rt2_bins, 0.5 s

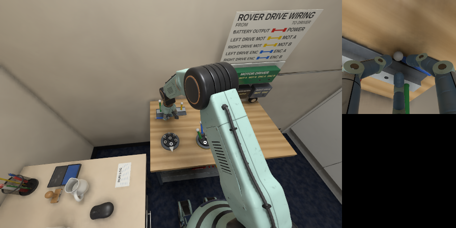R 575 168 45, 18 1 -98, 4 100 1, 27, tips 0 -21 147, 19 11 146, -19 11 147. Base. Camera 47 202 726, 62 -6 -78, -10 -99 0

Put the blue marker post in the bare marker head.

0 131 127 109 128 123 130 207 128 128 128 128 128 128 128 128 128 128 128 128
